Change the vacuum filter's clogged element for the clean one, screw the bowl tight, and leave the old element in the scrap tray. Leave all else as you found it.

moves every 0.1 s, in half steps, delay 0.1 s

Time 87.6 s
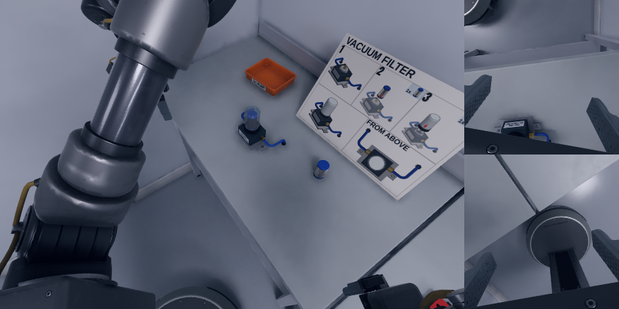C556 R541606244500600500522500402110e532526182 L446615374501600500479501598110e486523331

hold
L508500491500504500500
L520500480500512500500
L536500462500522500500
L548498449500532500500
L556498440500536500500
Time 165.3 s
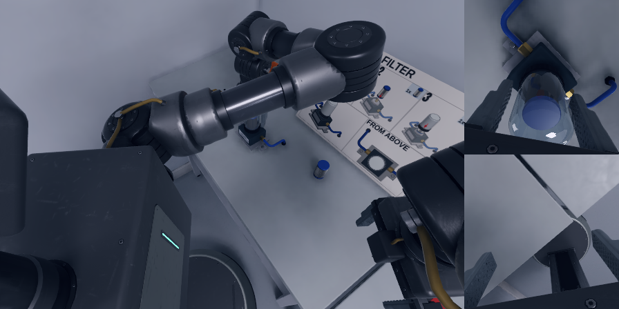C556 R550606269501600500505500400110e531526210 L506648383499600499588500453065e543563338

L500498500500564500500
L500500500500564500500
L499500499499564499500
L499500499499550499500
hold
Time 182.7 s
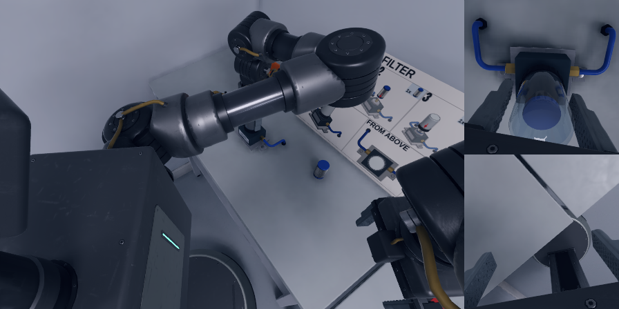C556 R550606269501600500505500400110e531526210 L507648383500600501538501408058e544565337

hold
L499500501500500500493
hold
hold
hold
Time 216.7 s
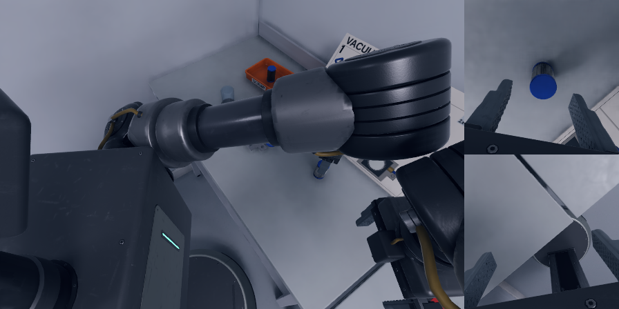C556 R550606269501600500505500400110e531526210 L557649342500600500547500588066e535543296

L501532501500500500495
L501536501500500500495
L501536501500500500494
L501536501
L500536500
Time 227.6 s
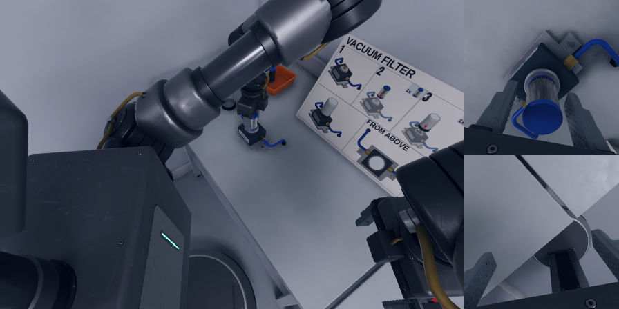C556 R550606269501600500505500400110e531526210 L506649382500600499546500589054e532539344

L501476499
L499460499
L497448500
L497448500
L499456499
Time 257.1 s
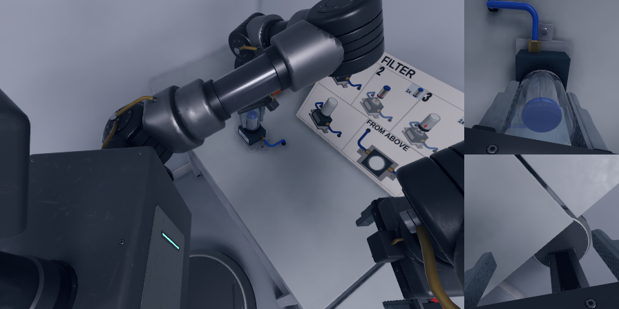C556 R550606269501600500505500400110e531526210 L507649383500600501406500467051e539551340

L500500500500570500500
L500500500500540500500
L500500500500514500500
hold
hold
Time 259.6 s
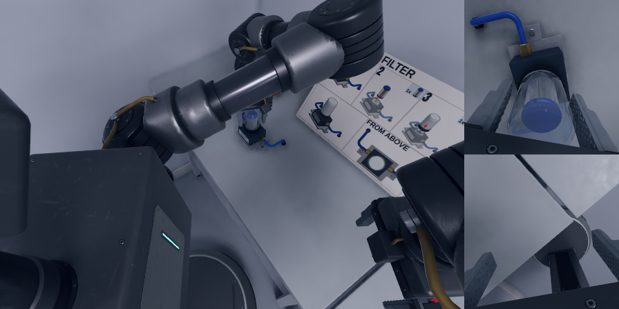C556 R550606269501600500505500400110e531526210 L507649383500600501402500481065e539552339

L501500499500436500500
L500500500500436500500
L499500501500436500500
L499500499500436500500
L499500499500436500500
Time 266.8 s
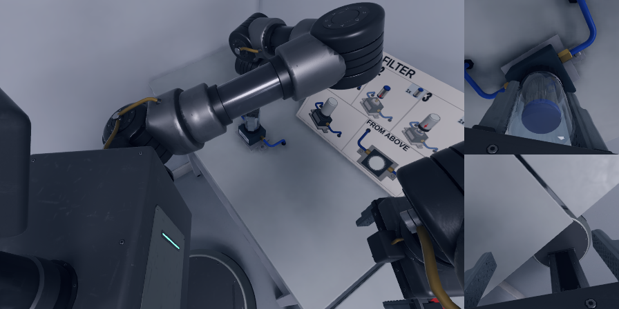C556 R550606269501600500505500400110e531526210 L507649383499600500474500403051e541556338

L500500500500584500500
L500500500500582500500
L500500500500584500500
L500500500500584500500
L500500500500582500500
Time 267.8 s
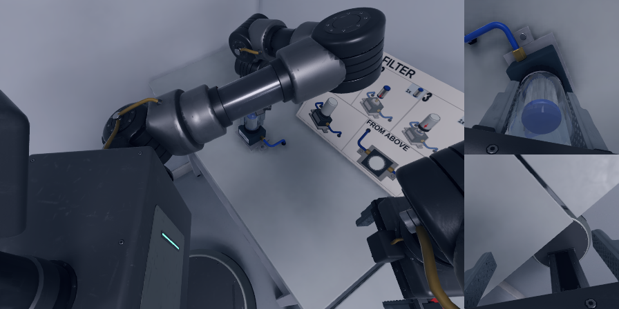C556 R550606269501600500505500400110e531526210 L507649383500600501401500512051e542557338

hold
hold
L500500500500500500515
L500500500500500500514
hold
hold
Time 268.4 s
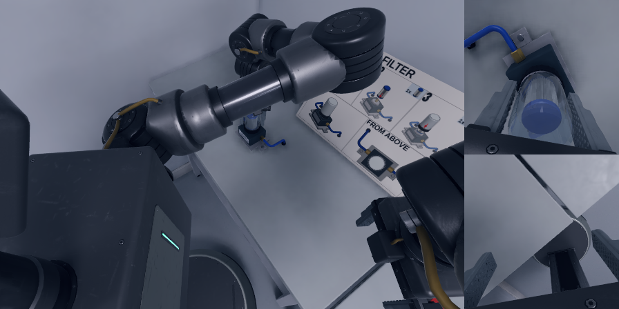C556 R550606269501600500505500400110e531526210 L507649383500600501401500514064e542558338

hold
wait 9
L500500500500490500500
L500500500500466500500
L500500500500446500500
L500498500500436500500
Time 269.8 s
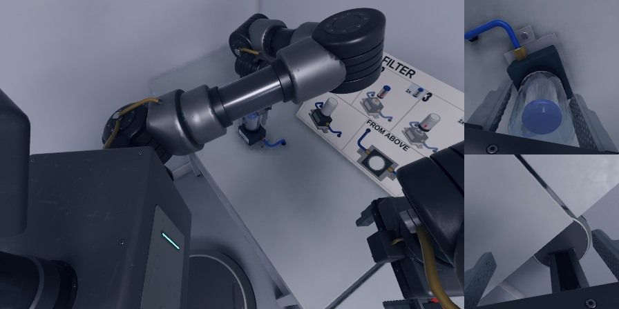C556 R550606269501600500505500400110e531526210 L507649383500600501400500499065e542558338

L500498500500436500500
L500500500500436500500
L499500499500436500500
L499500499500436500500
L500500500500436500500
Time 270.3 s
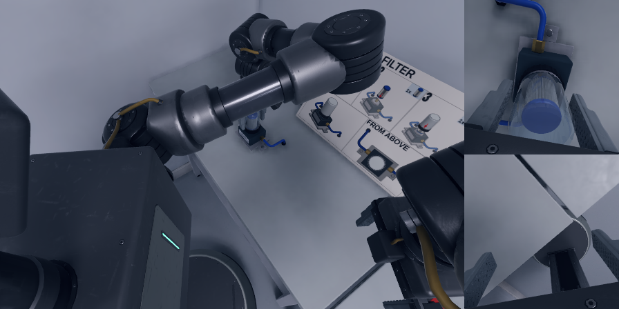C556 R550606269501600500505500400110e531526210 L507649383499600501417500444065e542558338

L500500500500436500500
L500500500500436500500
L500500500500436500500
L500500500500436500500
L499498499500436500500
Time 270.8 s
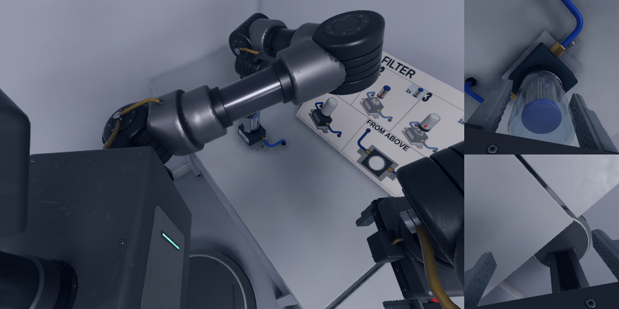C556 R550606269501600500505500400110e531526210 L507649383499600500462499408065e542559338

L499498499500436500500
L500500500500436500500
L500500500500436500500
L500500500500436500500
L500500500500436500500
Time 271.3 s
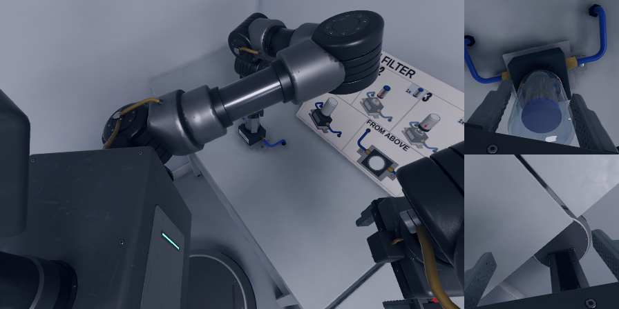C556 R550606269501600500505500400110e531526210 L506649383499600499519499402065e542559339

L500500500500436500500
L501498501500436500500
L501498501501436501500
L500500500501436501500
L499500499500436500500
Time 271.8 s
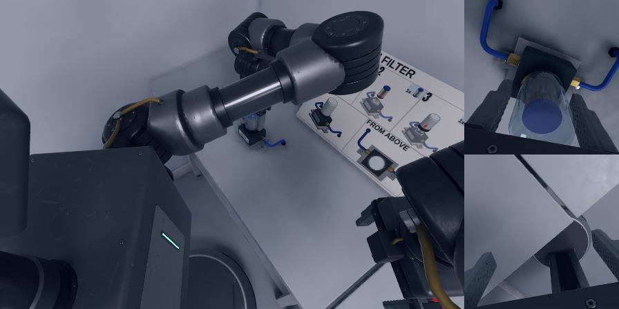C556 R550606269501600500505500400110e531526210 L507649383499600499569500428065e542559339

L499500499500436500500
L501500499500436500500
L501500499500436500500
L501500499500446500500
L500500500500470500500
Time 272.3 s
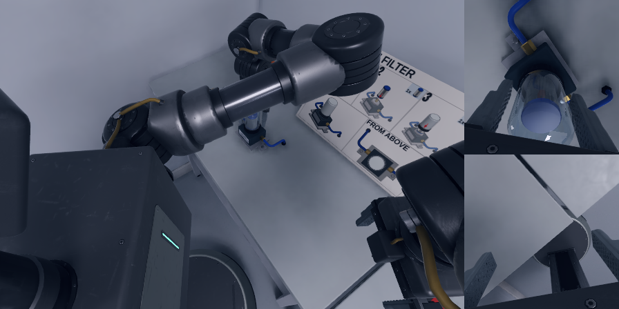C556 R550606269501600500505500400110e531526210 L507649383500600499597500478065e542560339

hold
hold
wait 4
L500500500500500500493
hold
hold
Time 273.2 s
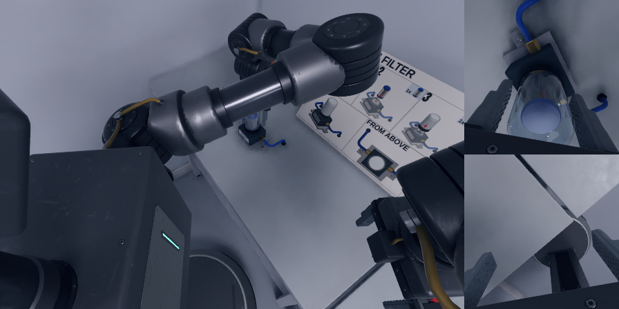C556 R550606269501600500505500400110e531526210 L507649383500600499599500485065e542560339

L500498500500500500493
hold
L500498500500500500493
hold
hold
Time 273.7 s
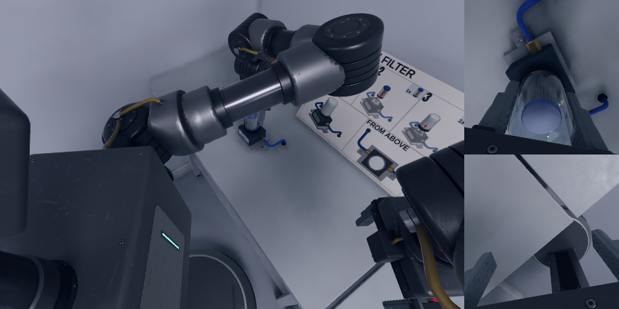C556 R550606269501600500505500400110e531526210 L506649383500600499599500485051e542560339

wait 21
L500498500501512499500
L500500500501542499500
L500500500501570499500
L500500500501582499500
L500500500501584499500
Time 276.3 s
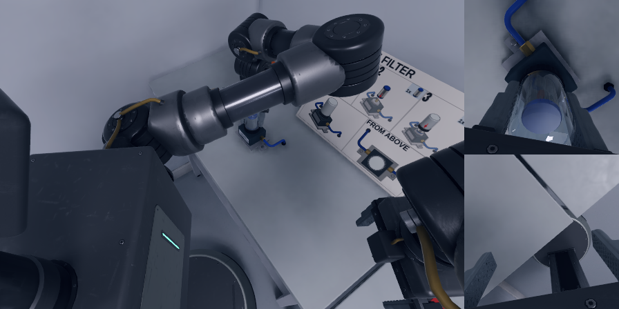C556 R550606269501600500505500400110e531526210 L506649383499600499592500460051e542560339

L500500500501582499500
L500500500500582500500
L500500500500584500500
L500500500499582499500
L500500500499582499500
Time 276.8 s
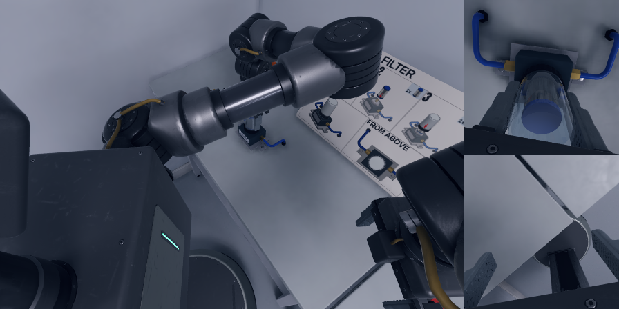C556 R550606269501600500505500400110e531526210 L507649383499600500539500408051e542561338

L500500500499582499500
L500500500499582499500
L500500500499584499500
L500500500499584499500
L500500500499582499500
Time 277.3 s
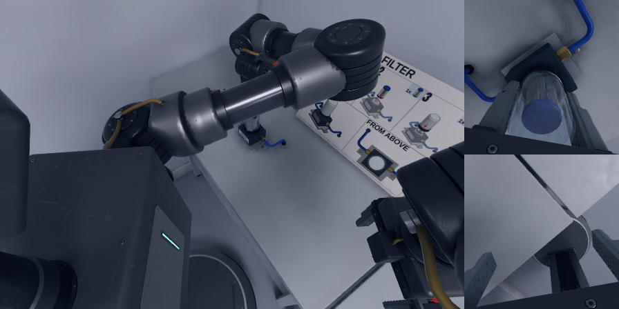C556 R550606269501600500505500400110e531526210 L507649383499600501467500406051e543562338

L500500500499582499500
L500500500499584499500
L500500500499584499500
L500500500500582500500
L500500500500582500500
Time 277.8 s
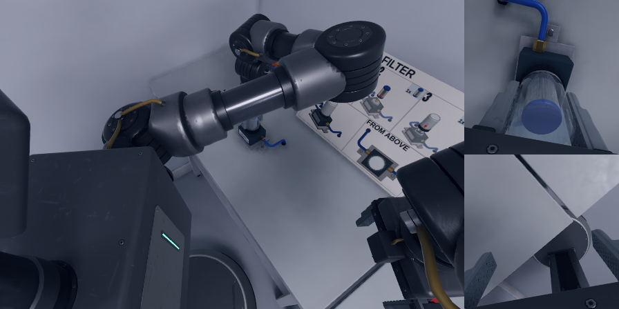C556 R550606269501600500505500400110e531526210 L507649383500600501411500454051e543562337

L500500500500584500500
L500500500500572500500
L500500500500540500500
hold
hold
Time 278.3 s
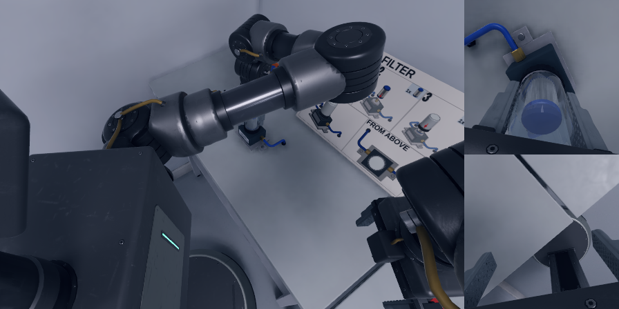C556 R550606269501600500505500400110e531526210 L507649383500600501401500514051e543563337

L500500500500500500514
hold
hold
hold
hold
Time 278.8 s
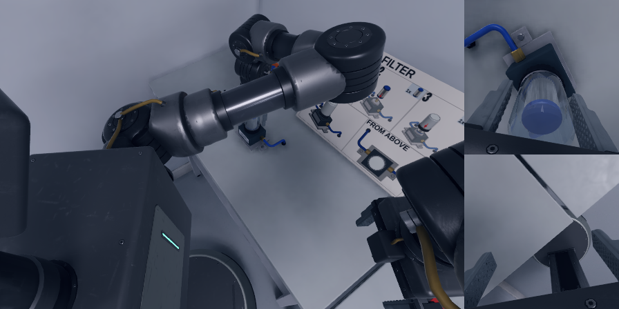C556 R550606269501600500505500400110e531526210 L507649383500600501401500514065e543563337

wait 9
L500500500500490500500
L500500500500466500500
L499500499500446500500
L499498499500438500500
L500498500500436500500
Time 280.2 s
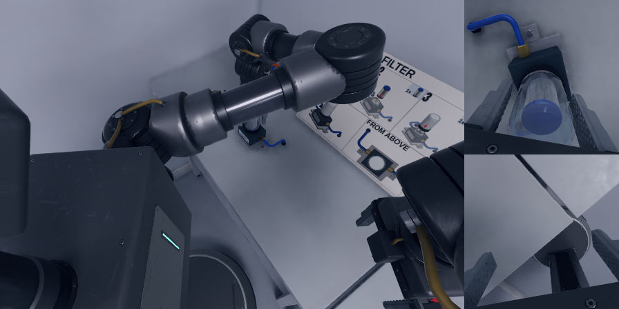C556 R550606269501600500505500400110e531526210 L507649383500600501401500487065e543563337

L500500500500436500500
L500500500500436500500
L500500500500436500500
L500500500500436500500
L500500500500436500500
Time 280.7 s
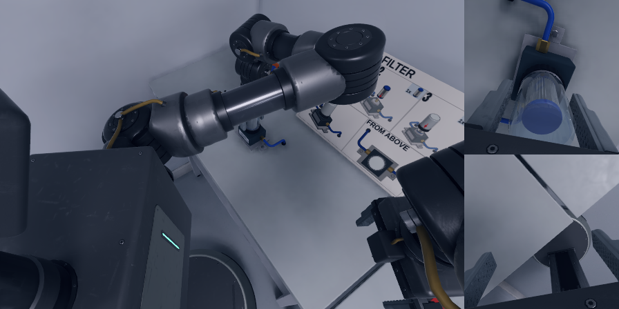C556 R550606269501600500505500400110e531526210 L507649383499600501424500435065e543563337

L500500500500436500500
L500500500500434500500
L500500500500436500500
L500498497500436500500
L500498497500436500500
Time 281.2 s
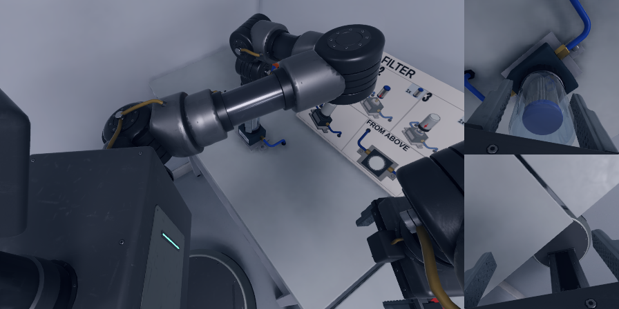C556 R550606269501600500505500400110e531526210 L507649383499600500472500404065e543564338

L501500499500436500500
L500500500500436500500
L500500500500436500500
L500500500500436500500
L500500500500436500500
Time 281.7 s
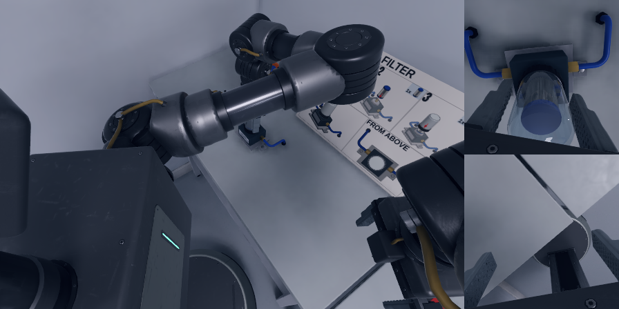C556 R550606269501600500505500400110e531526210 L507649383499600499530500405065e543564338

L499500499500436500500
L497500500500436500500
L499498501500436500500
L500498500501436501500
L500500500501436501500
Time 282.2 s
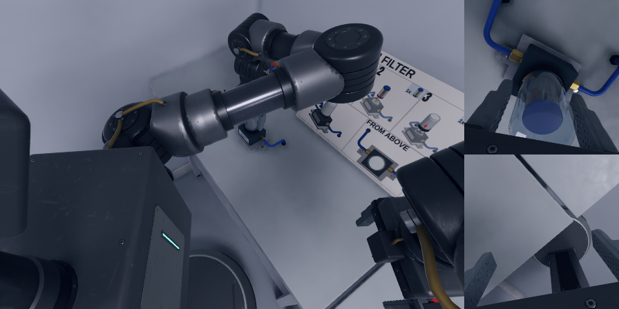C556 R550606269501600500505500400110e531526210 L506649383499600498577500437065e543564339

L500500500500436500500
L500500500500436500500
L500500500500446500500
L500500500500470500500
hold
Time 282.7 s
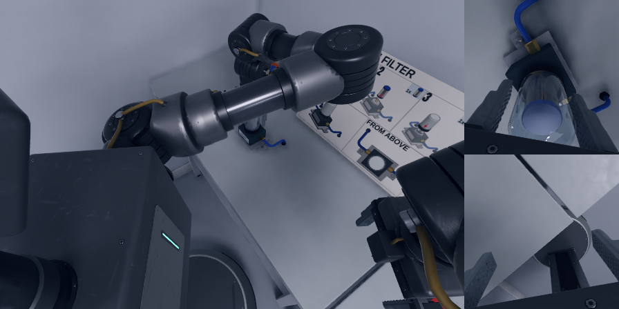C556 R550606269501600500505500400110e531526210 L506649383500600498599500484065e543564339

hold
L500500500500500500500
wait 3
L500498500500500500493
hold
hold
L500500500500500500493
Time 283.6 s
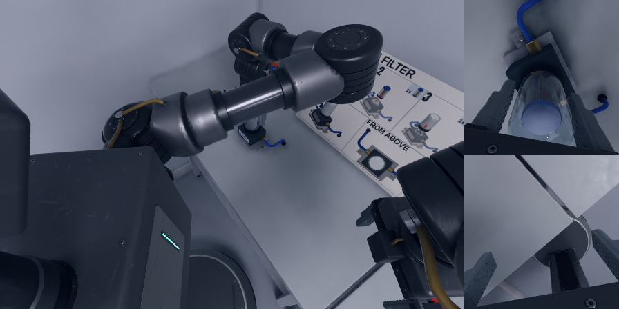C556 R550606269501600500505500400110e531526210 L506649383500600498599500486058e543564339

hold
L499500499500500500493
hold
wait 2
L501500499500500500493
L501500499500500500504
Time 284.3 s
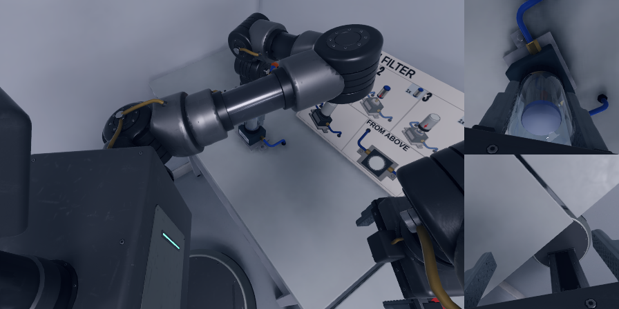C556 R550606269500600500505500400110e531526210 L506649383500600498599500486051e543564339

hold
hold
hold
L500500500
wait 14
L500500500500512500500
L500500500500544500500
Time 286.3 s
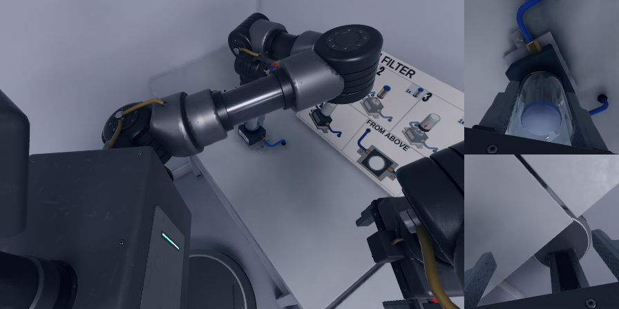C556 R550606269501600500505500400110e531526210 L506649383500600498599500485051e543564339

L501500499500570500500
L501500499500582500500
L501500499500584500500
L499500499500584500500
L499500499500584500500
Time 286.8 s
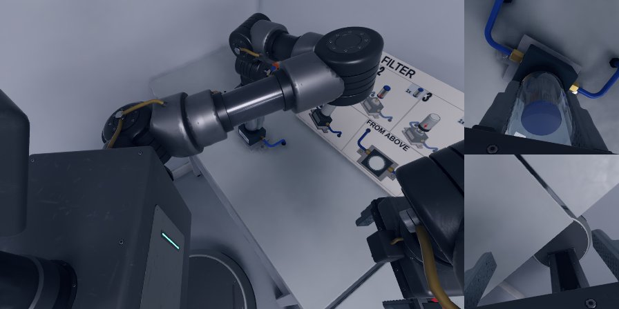C556 R550606269501600500505500400110e531526210 L507649383499600499570500429051e543565338

L499500499500582500500
L499500499500582500500
L499500499500582500500
L499500499500582500500
L500500500499582499500
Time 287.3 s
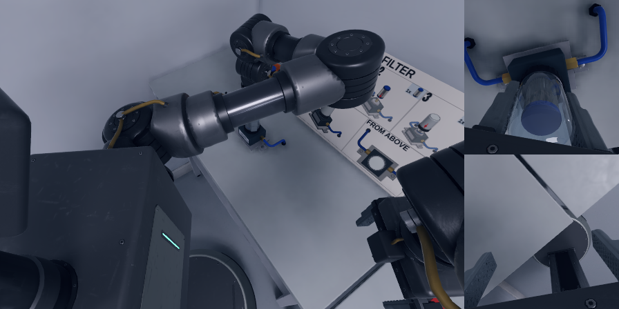C556 R550606269501600500505500400110e531526210 L507649383498600500503500400051e544566337

L500498500499584499500
L500498500500584500500
L500500500500582500500
L500500500499582499500
L500500500499584499500
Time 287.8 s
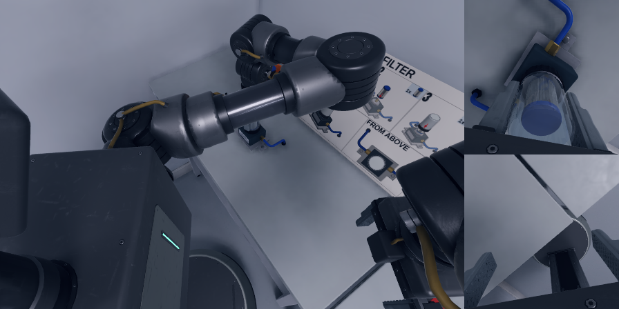C556 R550606269501600500505500400110e531526210 L507649383499600501435500424051e544566337

L500500500500584500500
L500500500500582500500
L500500500500582500500
L500500500500582500500
L500500500500570500500
